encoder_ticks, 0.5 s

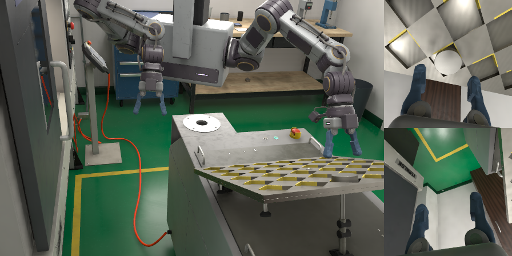R joints 129 13 77 130 68 1 9, 329 -34 1242, 45 13 -88, -31 95 -2, 72. L joints 138 10 -56 91 -38 -17 9, 423 524 1267, 43 23 -87, -47 88 0, 72. Torso joints 705. Base. Camera 1287 310 1738, -86 -19 -47, -24 97 6
3515,2198,2921,3525,2820,2059,2155,72,3614,2164,1410,3085,1612,1851,2146,72,705,0,0,2048

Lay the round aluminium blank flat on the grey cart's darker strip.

3515,2198,2921,3525,2820,2059,2155,72,3536,2215,1456,3015,1640,1885,2161,72,705,0,0,2048
